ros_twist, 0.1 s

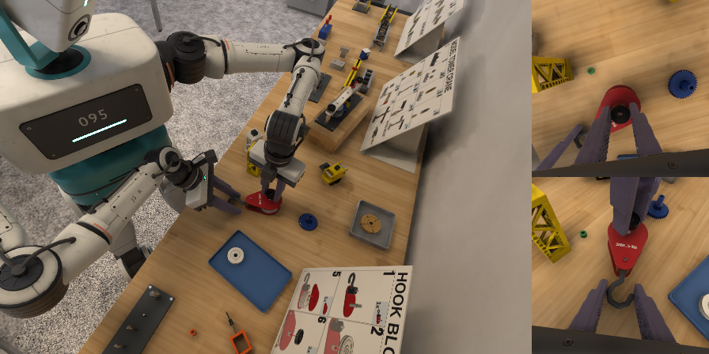R 297 207 19, 33 51 -80, 84 -54 0, 42. L 350 292 68, 0 0 -100, 95 33 0, 29. Base. Camera 617 3 725, -40 39 -83, 61 79 8

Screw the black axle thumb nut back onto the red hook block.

right_twist: {linear: {x: 0.000, y: 0.000, z: 0.000}, angular: {x: 0.00, y: 0.00, z: 0.00}}
right_gripper: {position: 0.034}
left_twist: {linear: {x: 0.000, y: 0.000, z: -0.010}, angular: {x: 0.00, y: 0.00, z: 0.00}}
left_gripper: {position: 0.025}
cmd_vel: {linear: {x: 0.000, y: 0.000}, angular: {z: 0.00}}
